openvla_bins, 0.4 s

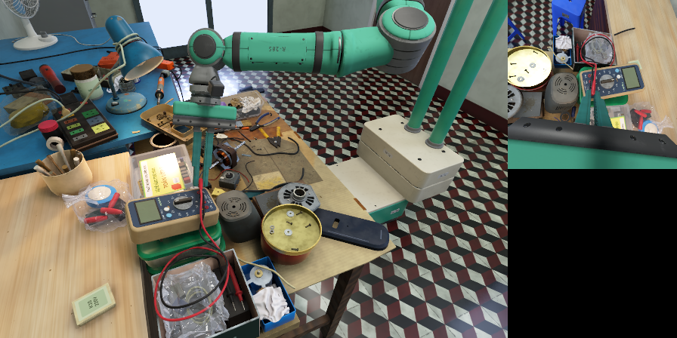R -118 25 655, -10 98 17, -97 -5 -24, 8. Camera 639, -2 -75 -66

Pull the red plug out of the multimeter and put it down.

129 130 126 128 127 127 12
